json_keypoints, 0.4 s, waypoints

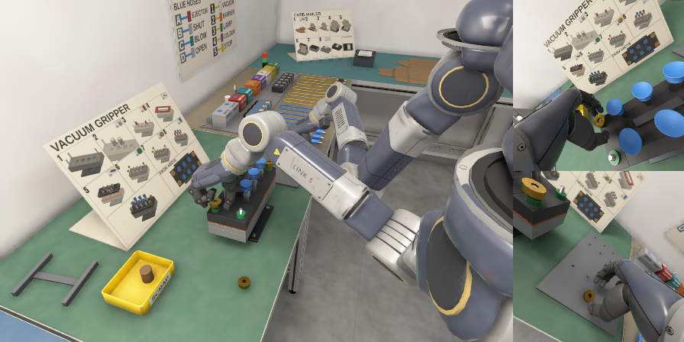R 429 -461 854, 0 0 -100, 99 11 0, 37, tips 15 21 124, 24 73 125, 6 72 125, -10 41 66, -21 39 59. L 498 -76 932, -1 0 -100, -99 -11 1, 36, tips 15 -22 124, 24 -72 125, 6 -72 125, -10 -40 66, -21 -39 59. Base. Camera 194 401 1411, 32 -75 -57, -92 -40 0
{"right": {"points": [428.4, -461.2, 973.8, 400.8, -464.3, 853.7, 457.1, -458.4, 853.9], "thumb": [14.8, 21.1, 124.1], "index": [23.8, 73.0, 124.9], "middle": [6.2, 72.4, 125.0], "ring": [-9.7, 40.6, 66.1], "little": [-20.9, 39.4, 59.3]}, "left": {"points": [499.0, -75.4, 1052.4, 470.3, -79.0, 932.7, 525.7, -72.7, 932.2], "thumb": [14.8, -21.6, 124.3], "index": [23.6, -72.4, 125.1], "middle": [6.3, -72.4, 125.3], "ring": [-9.8, -39.9, 65.5], "little": [-21.4, -39.2, 59.4]}, "base": [0.0, 0.0, 0.000]}

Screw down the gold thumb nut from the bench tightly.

{"right": {"points": [429.6, -461.0, 973.1, 402.0, -464.0, 852.9, 458.2, -458.2, 853.2], "thumb": [13.5, 20.9, 123.9], "index": [23.8, 72.9, 124.9], "middle": [6.3, 72.5, 124.9], "little": [-21.1, 39.5, 59.1]}, "left": {"points": [498.3, -76.5, 1053.8, 479.5, -97.0, 933.7, 516.7, -54.9, 933.8], "thumb": [14.9, -20.8, 124.3], "index": [24.0, -73.1, 126.0], "middle": [6.3, -73.2, 125.3], "ring": [-9.8, -39.9, 65.6], "little": [-21.4, -39.2, 59.0]}, "base": [0.0, -0.3, 0.000]}
